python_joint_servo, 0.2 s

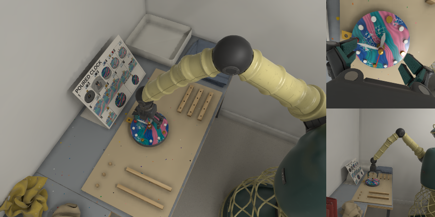R joints 132 -3 -9 98 14 -35 92, 777 -276 113, -1 -1 -100, -95 30 0, 112. Torso joints 668. Base. Camera 616 369 1336, 7 -51 -86, -99 -11 -1
arm.servo_j([2.303, -0.051, -0.152, 1.713, 0.244, -0.616, 1.614])
arm.gripper.move(0.112)
torso.move(0.668)
base.move(0.000, 0.000, 0.000)

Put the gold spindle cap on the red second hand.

arm.servo_j([2.360, -0.061, -0.160, 1.726, 0.242, -0.664, 1.614])
